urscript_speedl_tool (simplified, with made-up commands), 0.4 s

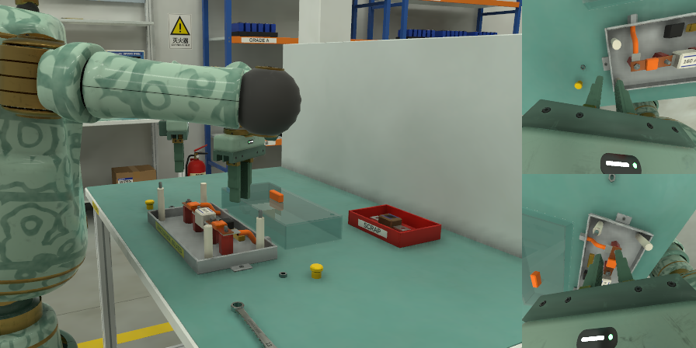R -40 261 959, -1 100 0, -54 0 -84, 23. L -200 261 1222, 0 100 -1, 10 -1 -99, 23. Base. Camera 392, 0 22 97, 100 0 0

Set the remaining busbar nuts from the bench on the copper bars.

right: speedl(in_tool([0.139, 0.047, -0.001, 0.01, 0.00, -1.82]), a=5)
right: rq_move(202)
left: speedl(in_tool([-0.039, -0.112, 0.007, 0.01, 0.01, -1.42]), a=5)
left: rq_move(202)
set_base([0.000, 0.000, 0.000])
